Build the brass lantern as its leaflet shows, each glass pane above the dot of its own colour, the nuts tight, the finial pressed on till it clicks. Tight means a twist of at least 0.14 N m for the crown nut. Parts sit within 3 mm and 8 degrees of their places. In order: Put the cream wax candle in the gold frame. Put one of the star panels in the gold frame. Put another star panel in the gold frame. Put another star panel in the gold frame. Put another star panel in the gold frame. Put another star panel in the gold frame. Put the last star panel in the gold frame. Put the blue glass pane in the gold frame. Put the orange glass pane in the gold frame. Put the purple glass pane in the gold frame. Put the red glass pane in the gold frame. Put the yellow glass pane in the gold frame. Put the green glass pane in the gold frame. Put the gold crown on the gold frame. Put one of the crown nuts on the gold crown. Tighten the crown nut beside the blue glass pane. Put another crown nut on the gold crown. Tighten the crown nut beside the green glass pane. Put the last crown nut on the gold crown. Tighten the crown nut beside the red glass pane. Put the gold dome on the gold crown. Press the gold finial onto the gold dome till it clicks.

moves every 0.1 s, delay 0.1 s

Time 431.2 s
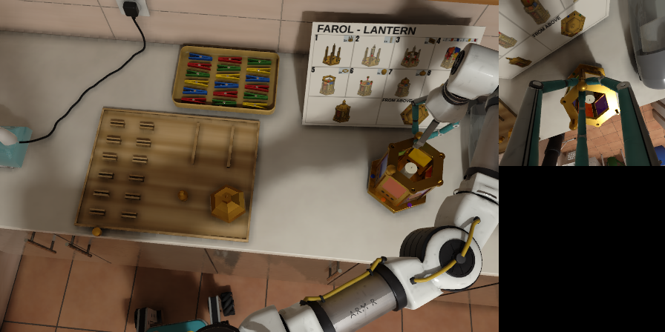C568 R606744366501600501546500411016t500485699i513507700m488507699e573680280

R498498499
hold
hold
hold
R498498498500514500500
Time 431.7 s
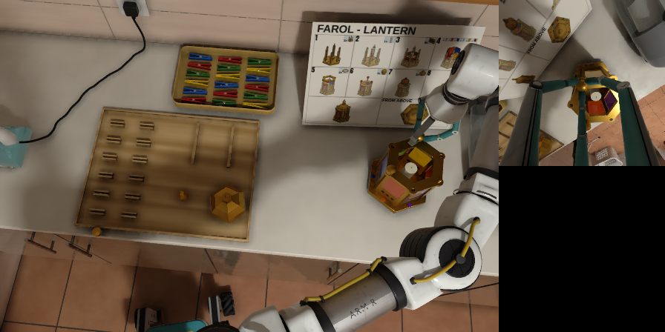C568 R606744365501600500525500403016t500486699i513507700m487507699e573680280

R498498498500528500500
R498498498500544500500
R498498498500551500500
R498498499500549499500
R498498499500541499500
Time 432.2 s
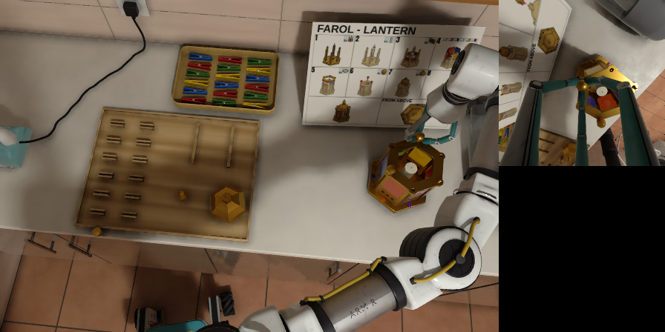C568 R605744363501600499477500403016t500485699i513507700m488507699e573680280

R498498499500526500500
hold
hold
hold
hold
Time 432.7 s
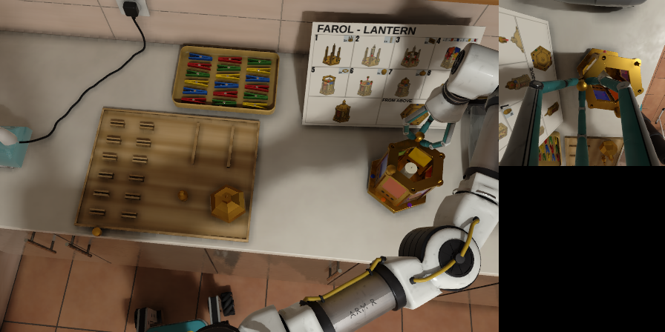C568 R604744362501600499449500414016t500485699i513507700m488508699e573680280

R498498498500514499500
R498498498500528499500i482492493m515491494
R498498498500544500500
R498498498501551500500
R498498498501549500500
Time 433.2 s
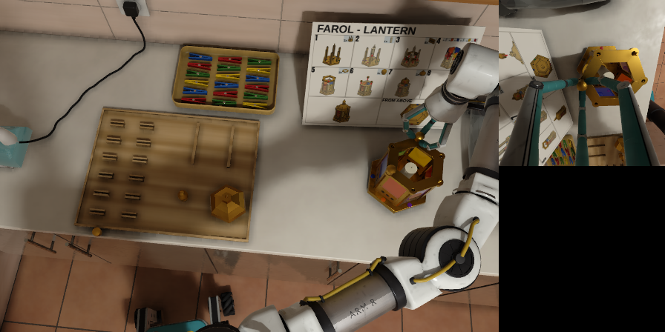C568 R602744362501600499424500435016t500485699i513507700m488508699e573680280

R498497498500541500500
R498497499500526500500i481494493m514489494
R498498499t500509497i483497494m510488495
Rt500507498i485498495m507488496
R499498499500501500500t500509497i485496494m508487495
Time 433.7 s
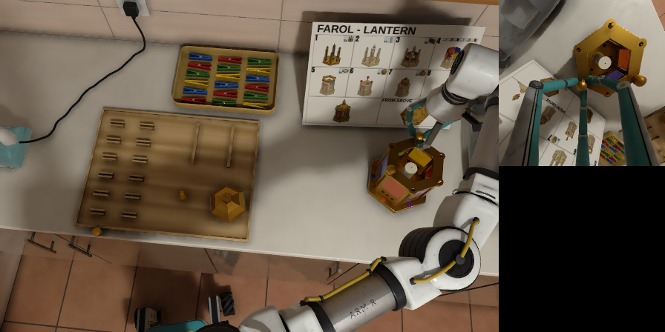C568 R600744362500600498403500474016t500485699i513507699m490510699e573680280

R499498499t500510497i484494494m510487495
Rt500512496i483493493m513488494
Ri482492493
Rt500520493i471486487m525483488
Rt500532486i457477476m539475477
Rt500535483i454475471m543473473
hold
R498497498501502500500t500534484i454474471m543473473
R498497498501506500500t500534485
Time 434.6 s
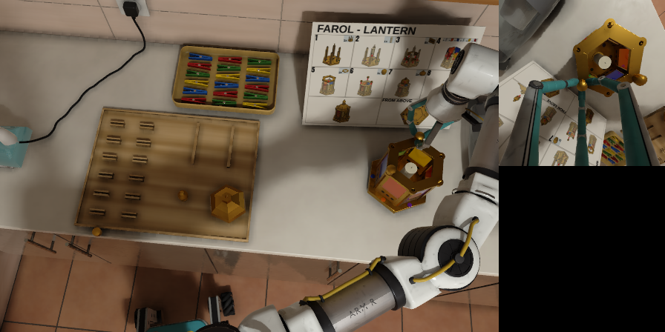C568 R601744362500600498403500475014t500487698i511508699m488507699e573680281

R498497498500511500500
R498497499500516500500
R498497499500519499500
R498497498500521499500
R498497498500521500500
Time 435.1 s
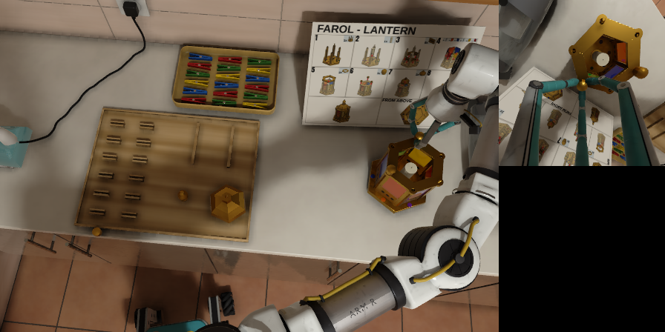C568 R600744363500600498400500493014t500487698i512507699m489508699e573680280

R498497498500520500500
R498497498500516500500
Ri452477472
hold
Ri451479472m539469474
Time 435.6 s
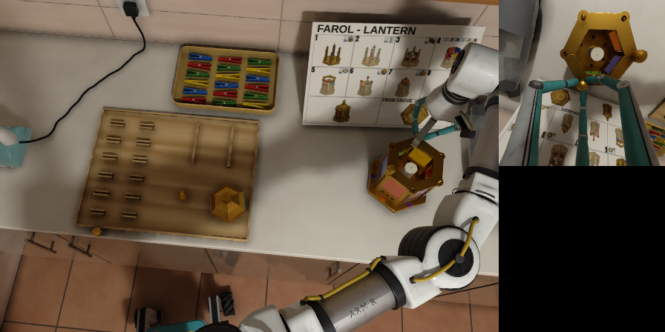C568 R599744363500600498401500515014t500487698i514505699m491509698e573680281

hold
Ri450480471m538468474
R498497497501501500500
R498497497501505500500
R498497498500511500500
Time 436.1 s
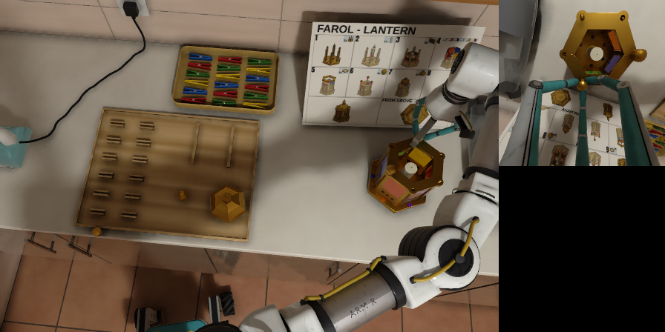C568 R599744363499600498401500516014t500487698i513506699m490508699e573680280

R498498498500516500500
R498498498500519499500
R498498498500520499500
R498497498500520500500
R498497498500518500500
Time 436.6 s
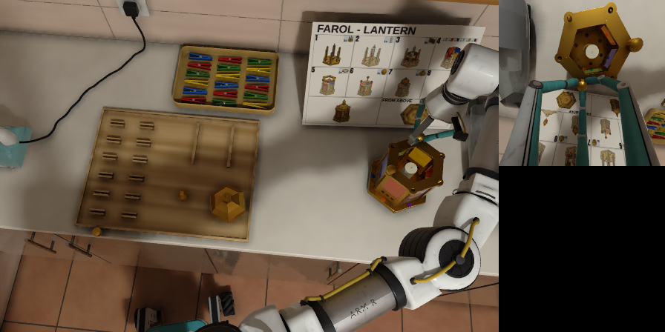C568 R599744364500600498408500539014t500487698i513506699m490508699e573681280

R498497498500514500500t501534485i450480471m539468473
hold
hold
hold
Rt501533485i449482471m538466473
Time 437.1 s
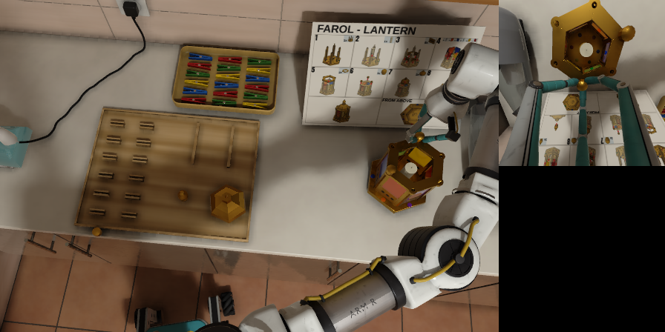C568 R598744365499600498414500552014t500487698i513505699m490509698e573681281

hold
hold
R498497498501505500500
R498497498501509500500
R498497498500513500500t501534485i449483470m538466473
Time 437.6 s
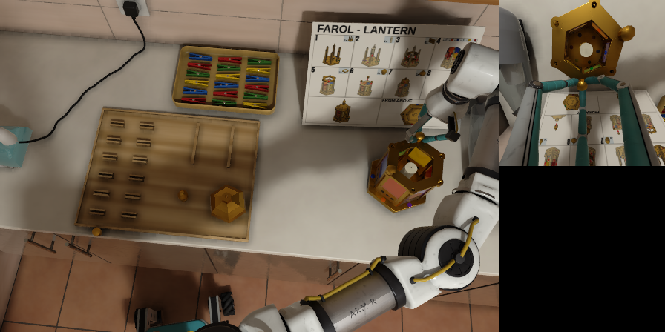C568 R598744365499600499415500553014t500486698i513506699m490508699e573681280

R498497498500514499500t501534485
R498497498500513499500t501533485
R498497498500511500500t501534485
R498497498500508500500t501534485i448483470m537465473
Rt501533485
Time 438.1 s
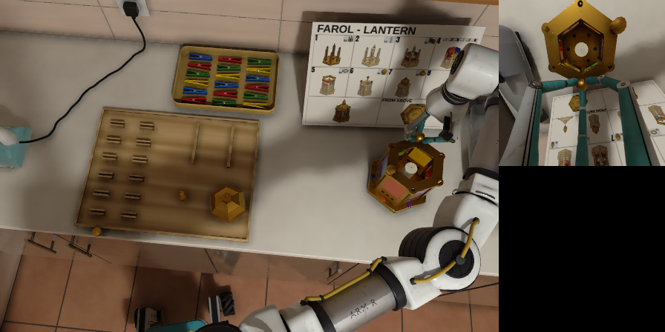C568 R598744365499600499425500567014t500486698i513506699m490508699e573681280

Rt501533485i448484470
Rt501534485
Rt501534485m537464473
Rt501533485
Rt501517494i472490488m521482489
Rt500501500i500500501m501500500
Rt500499500i501501500m499500500
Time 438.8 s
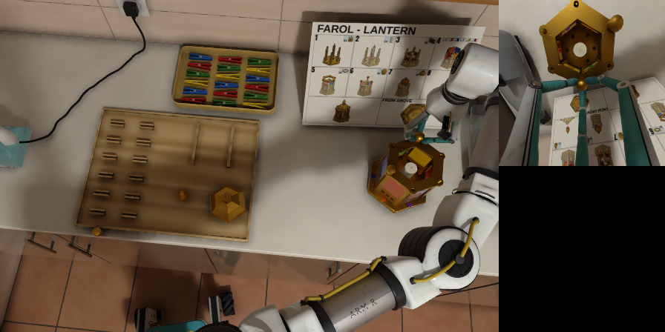C568 R598744365499600499427500568015t500486698i514505699m490508699e573681280

Rt500499500m498500500
Rt500499499i501501499m498500499
Rt500498500i501502500
Rt500493500i506505500m492503500
Rt500491501
Rt500495501m494502501
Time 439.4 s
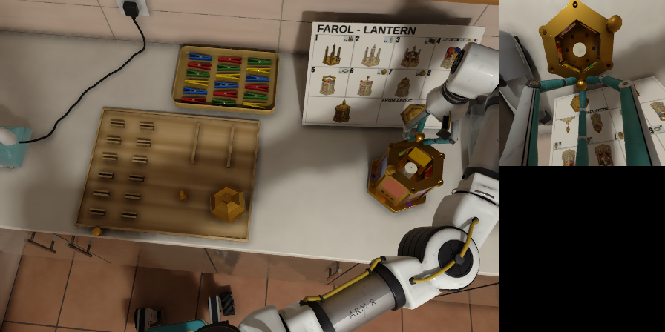C568 R598743365499600499427500569025t500481698i517508699m485511699e573681281

hold
Ri500501500
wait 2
Rt500505500i496498500m504497500
Rt500511500i491495500m509494500
Rt500512500i490494500m510494500
Rt500501500i499499500m502499500
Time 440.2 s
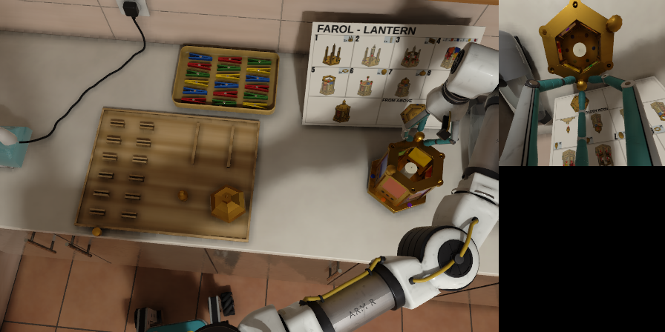C568 R598743365499600499428500569021t500483700i515509699m485509700e573681281

Rt500510496i487493495m513492495
R498499498t500524489i470483485m530482484
Rt500537482i456475474m544474473
Rt500535483m542474474
hold
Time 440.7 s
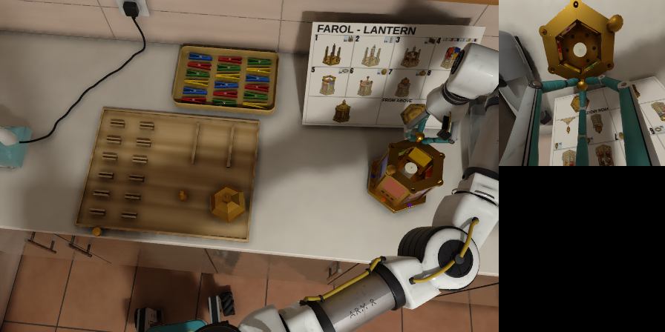C568 R598744365499600499427500569015t500487697i513507698m490509698e573681280

Rt500532485m540472474
R497497498500503500500i456477474
R497497498500507500500
R497497498500513500500e498498504
R497497498500518500500m539471475
R497497498501522500500
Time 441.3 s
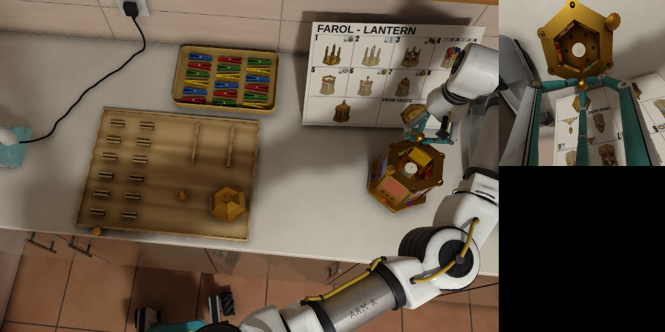C568 R598744365499600499432500573015t500487697i514506698m490509698e573681280

R498497499501524500500t500533485i456481475m539469474
R498497499501524500500t500527489i464488482m530472481
R498497499500523500500t500522492i467494486m524472485
R498497499500520500500i466495486m523470485
R498497499500517500500t500526489i461494483m526467481
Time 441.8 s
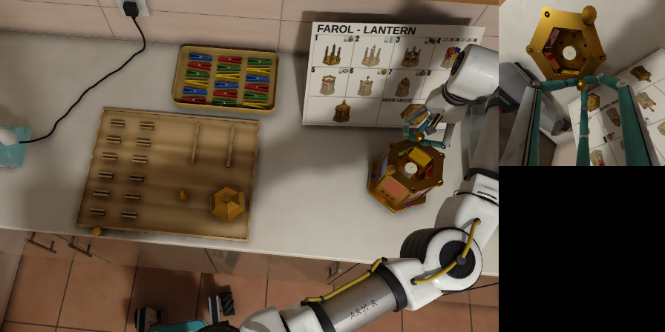C568 R598744367498600499462500592015t500486698i514501697m492512698e573680280

R498497499500512500500t500530487i457493480m530463477
R498497499500507500500t500533485i452492476m536463473
Ri452493476m536462473
Ri454496477m536461473
Ri455497478m536460473
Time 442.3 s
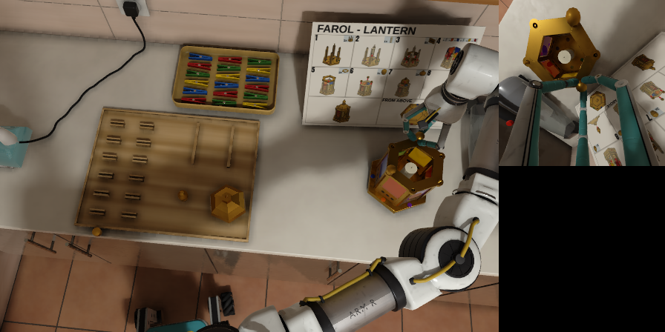C568 R597744367498600499475500597014t500487697i511499697m488511699e573680280

Ri455498478
Rt500525490i466493484m533473481
Rt500509497i488499496m510489495
Rt500499500i500501500m499500500
Rt500499500i501501500m498500500
Rt500499500i500502500m498500500
Rt500499500i500502500m498501500
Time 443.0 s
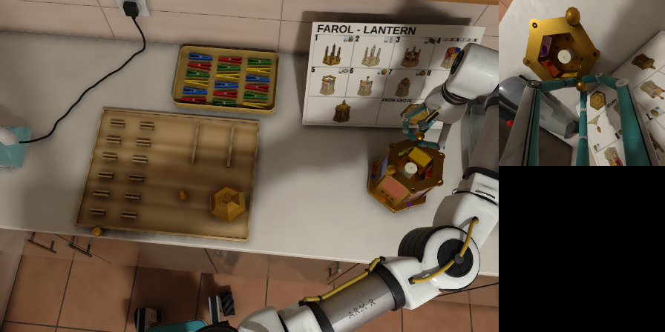C568 R598743367498600499475500597020t500484698i515499698m487512699e573680280

Rt500495500i504506500m495502500
Rt500492501i507511501m494501501
Rt500492501i507512501
Rt500497501i503507501m497499500
hold
hold
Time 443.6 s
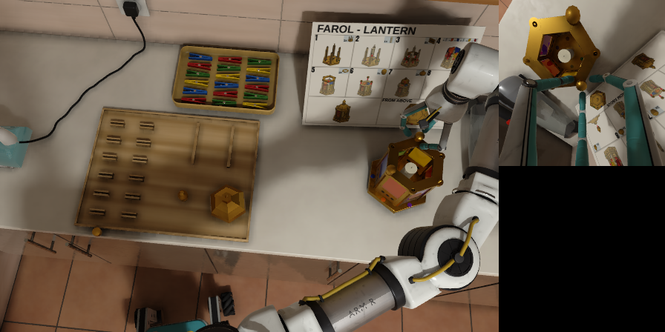C568 R598743368498600499475500597036t500476699i521512699m480512699e573680281

Rm501499500
Rt500505499i494497499m507495498
R498499498500494500500t500501500i499500500m500499500
R498499498500482500500t500504499i495497499m504497499
R499499498500466500500t500498501i502501501m496503501
R499498499501450500500m497502501
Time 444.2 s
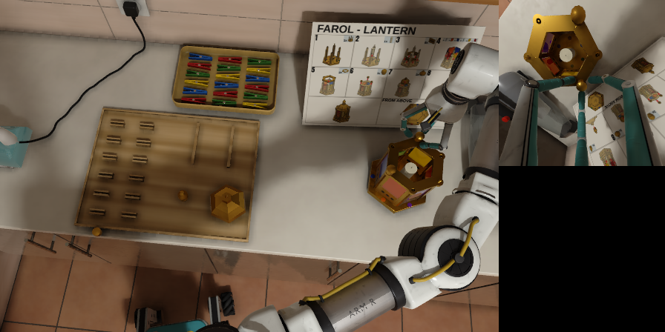C568 R598744367498600499464500593027t500479698i517510698m483509698e573680280

R499498499501439500500
R498498499501434500500
R498498499500432499500
R498498499500432499500
R498498498500432499500
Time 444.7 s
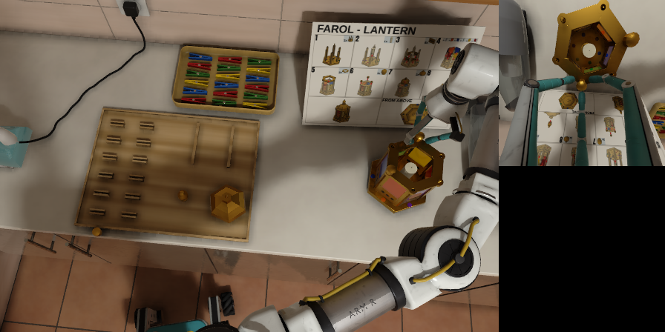C568 R599744364499600499405500532033t500477700i520512699m480512699e573680280

R499498498500432500500
R499498498500431500500
R499498498500431500500
R498499498500438500500
R498499498500450500500
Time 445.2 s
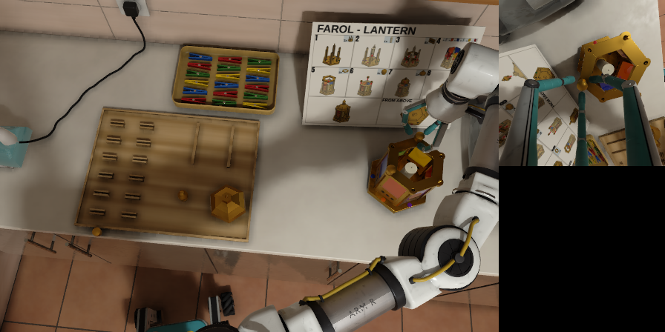C568 R602744362501600499427500432033t500477700i520512699m480512699e573680280

R498499498500466500500t500502499i498499499m503499499
R499498498500481500500t500508498i491495497m509495497
Rt500505500i496498500m504498500
Rt500508501i494496501m506496501
Rt500498501i501500501m499500501
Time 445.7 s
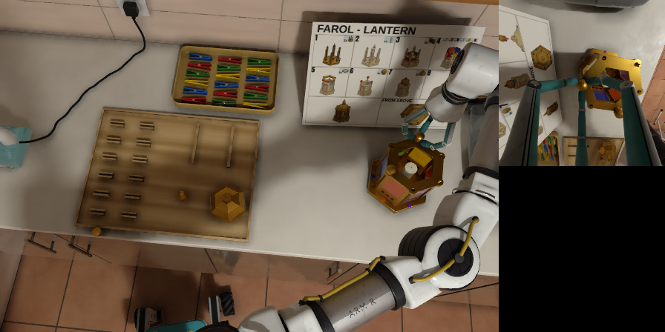C568 R604744362501600499451500413020t500484699i514509699m486508699e573680281

Rt500506498i492495498m508495498
Rt500510496i487492495m513493495
Rt500511496i486492494m514492494
R498498499i487492495
Rt500509497
Rm513493495
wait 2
R498498498501505500500
R498498498501510500500
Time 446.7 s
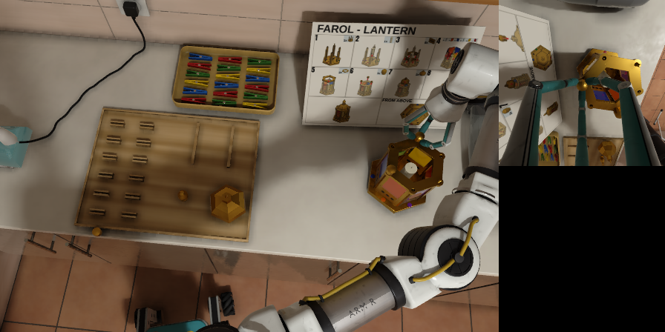C568 R604744362501600499450500413016t500486698i513508699m488507698e573680281

R498498498501517500500
R499498499500520500500i485493494m513492495
R499498499500522500500t500510497i484493494m512491495
R499498499500521500500i483494494m512489495
R499498498500515500500t500512496i480493492m513487493
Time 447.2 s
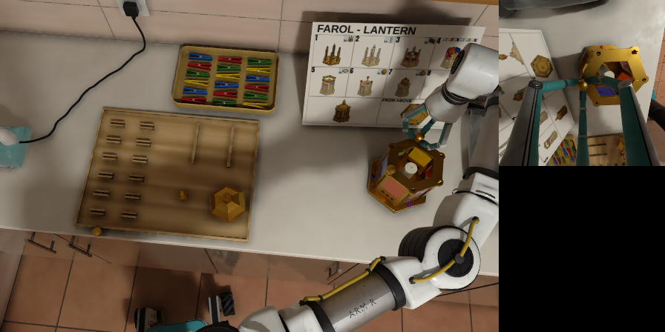C568 R603744362501600499431500428016t500486698i515506699m489509698e573680280

Rt500513496i478494492m514485493
Rm514484493
Ri478496492
Rm514483492
hold
Rt500520492i470492487m523477486
Rt500523491i466490485m527474484
R497498499500503500500
R497498499500508500500i466491485m527473484
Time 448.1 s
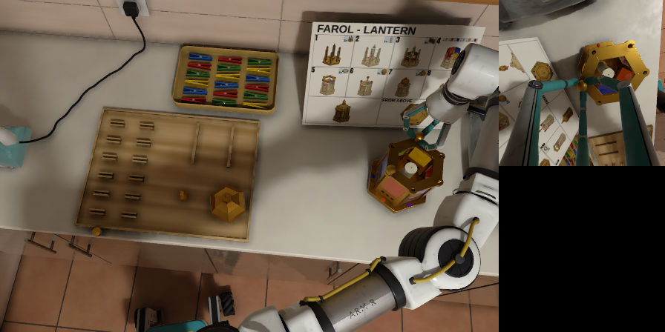C568 R603744362501600499424500435015t500486698i512505698m489510698e573680280

R497498499500513499500i466492485
R497498499500517499500m526472483
R497498499501519500500
R498498500501519500500i465495485m524470484
R498498500501516500500
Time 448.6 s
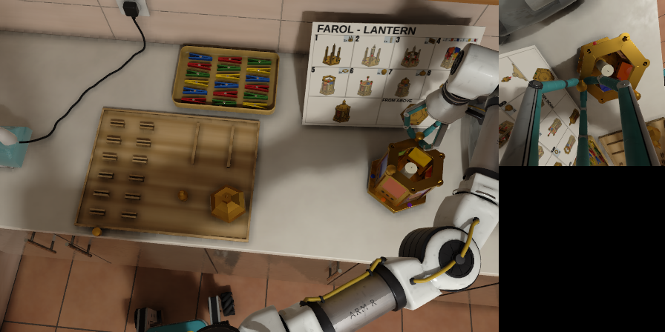C568 R602744362501600499413500451015t500486698i513503698m490511698e573680280

R497498500500510500500i464498485m522467484
R497498500
Ri463500486m521465484
Ri467492486
Rt501526490i494481495m524486488
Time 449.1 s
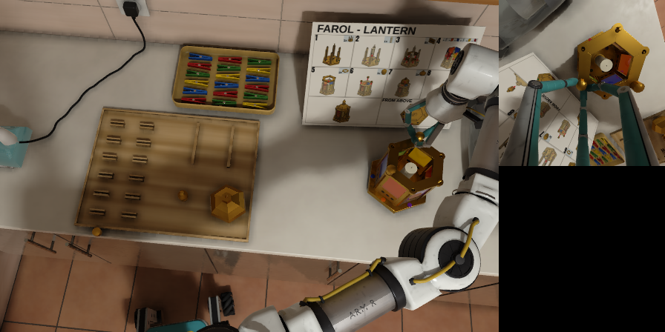C568 R601744363501600499408500461015t500492696i481506686m494488693e573680281

R497497495t500520493i502485500m526502492
Ri502488500
Rt500492503i523502512m496519507
Rt500499500i513497507m506513503
Rt500506497i505492502m514508499
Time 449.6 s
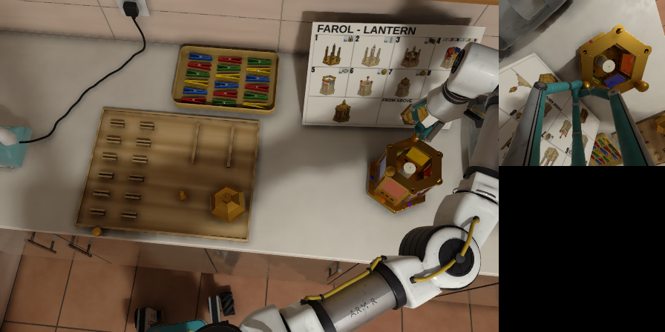C568 R601743363500600499408500462012t500494697i483500690m494487693e573680281

R498500495499504500500t500504499i507495503m511510500
R499500495500509500500t500503500i509496504m508511502
R499500495500515500500t500501501i512497506m506513503
R499500495500518500500t500499501i513498506m504514503
R499501495499520500500t500498500i514499505m503514503
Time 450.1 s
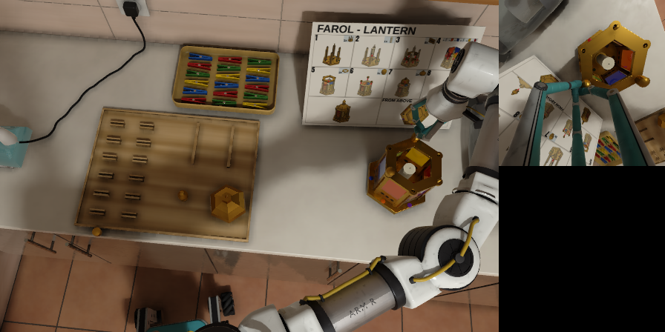C568 R600743363500600499404500472011t500494698i484500692m494488695e573680280

R499501496499519500500t500497500i514499505m502515503
R499501496499514500500t500497501i515499506
Rm501515504
Rt500496502i515499506
Rt500496501m501514503
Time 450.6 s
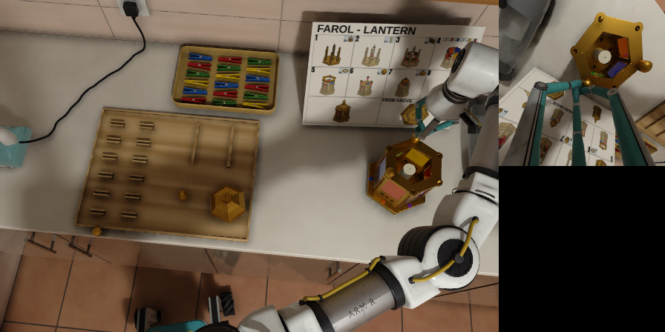C568 R600743363500600499400500492009t500494698i486501693m493489696e573680281

Rt500498501i513498505m502513503
Rt500497501i521503505m499515503
hold
hold
Rt500498501i517504506m498510503
Rt500496501i522506508m499511503
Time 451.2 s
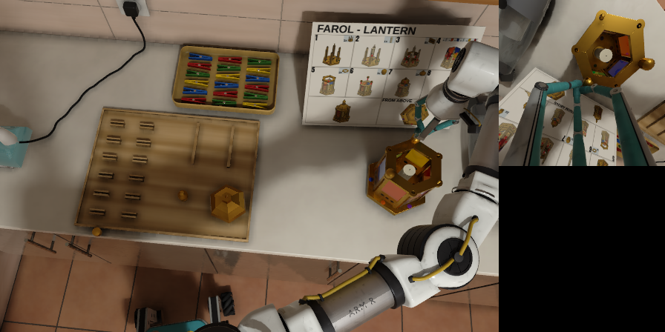C568 R600743364500600499400500492007t500493699i490504693m490493697e573680281

Ri525506509m501510502
Ri528507509
Ri531507509m502505500
Ri533507509m504504499
Ri536508510m504504499
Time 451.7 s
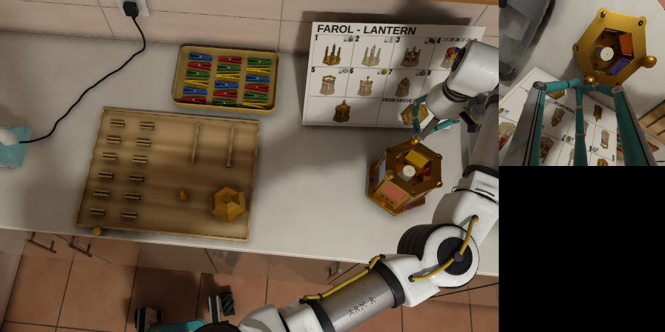C568 R600743364500600499400500492008t500490700i494504694m487501700e573680281

Ri539508510
R499500491i541508510
R499498491i544508510m504501499
R500495490i546510510
R500493490i547512510
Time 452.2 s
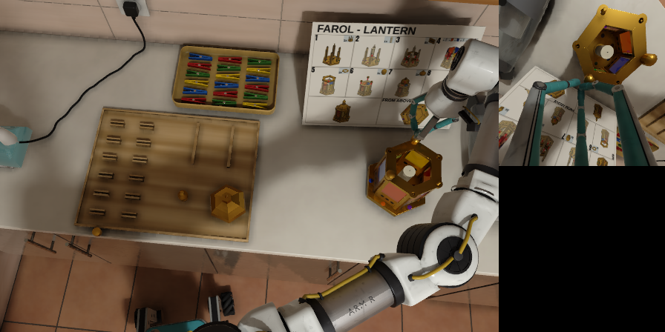C568 R599742365500600500400500492003t500489700i499500695m489505700e573680281

R500491490i548514510
R499490491t500499500i548516508m499501500
R499490491t500496500i548518506m497502500
R499491492t500499500i544517505m499501500
R499492492t500494500i544519503m495503500
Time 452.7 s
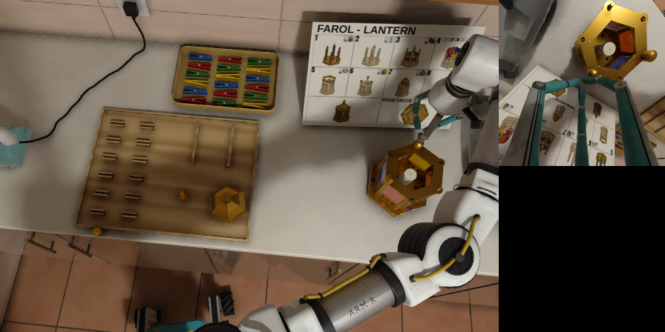C568 R600738364500600500400500492015t500487700i515504700m489506699e573679281

R499493492t500498500i537516503m498501500
R499494492t500493500i537517501m494504500
R499496492t500491500i536517499m492505500
Ri532514499
R499497493i524510499
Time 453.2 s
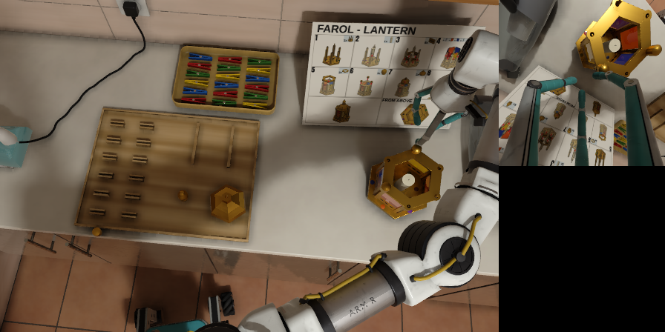C568 R600735364500600499400500492045t500477700i536518702m481511700e573678281

Ri516506499
Ri510507500
Ri477493500
Ri471490499
Ri475491499
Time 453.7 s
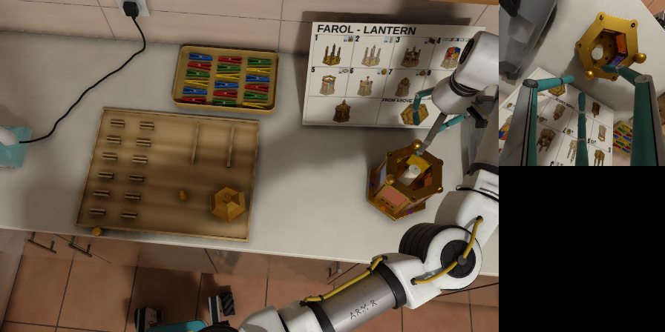C568 R600735362500600498400500492056t500475700i548522701m478513700e573678281

Ri488495499
R498498496t500502500i498500499m502499500
R497498492501502499500i496498499
R496499484502504498500t500504499i494497499m505497499
R495499476503506497500t500502500i499499500m501499500
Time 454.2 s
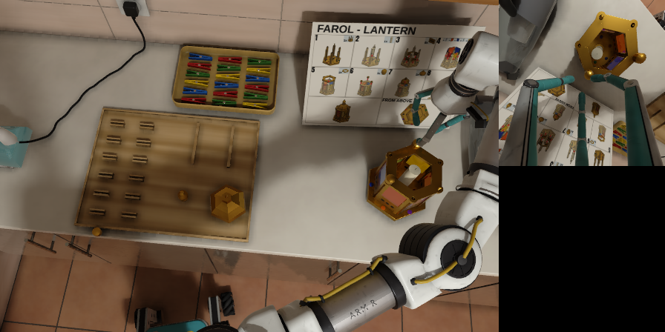C568 R599735362500600499400500493035t500476700i522513699m480512700e574678278

R494500469504508497500t500507500i496498500m505497500
R492500464505510497500t500510500i493496500
R492501464505510497500t500511500i490494500m508496500
R493504468505509497500t500505500i491495500m504498500
R494509475505507498500t500503500i496498500m504498500
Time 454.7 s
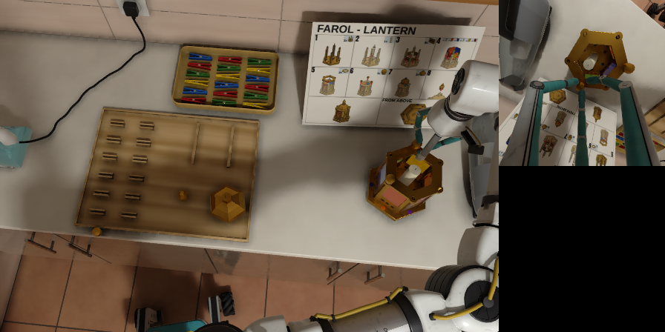C568 R598736351506600504400505505016t500488699i513508699m486508699e580674262

R496514483504505498500
R497517488503504498500t500506498i495497498m507496498
R498515492503502499500t500500501i499499500m502498500
R499511494502502499500t500503499i495497498m504497498
R499505496t500497501i502501501m499501501
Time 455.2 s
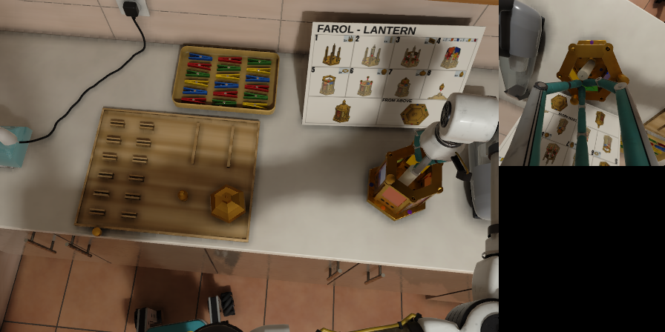C568 R597743344510599510401508513003t500492699i507504699m493504699e582668249

Rm499501501
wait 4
R499498499
hold
hold
R499502500
R500506500
